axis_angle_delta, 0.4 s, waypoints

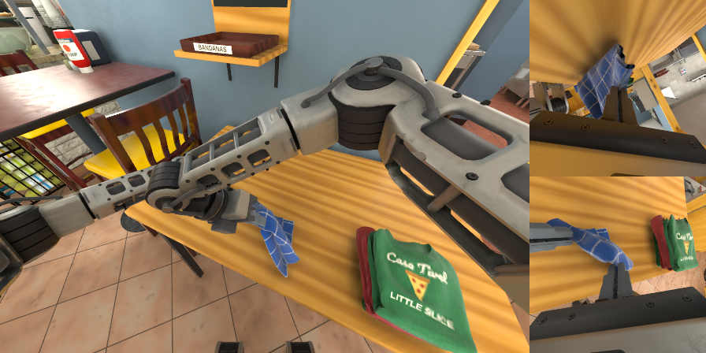R 338 13 158, 17 -62 -77, -27 -78 56, 3. L 428 43 103, -21 -88 -43, 64 -46 62, 4. Base. Head 0 45. Camera 122 0 520, 71 0 -71, 0 -100 0

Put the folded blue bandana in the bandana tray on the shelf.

right position: -0.3 -0.2 0.9; rotation: 0.22 0.52 0.83 7.2; gripper: 0.6
left position: 0.4 0.2 2.3; rotation: 0.66 -0.71 -0.24 8.0; gripper: 0.6
base: 0.0 0.0 0.0
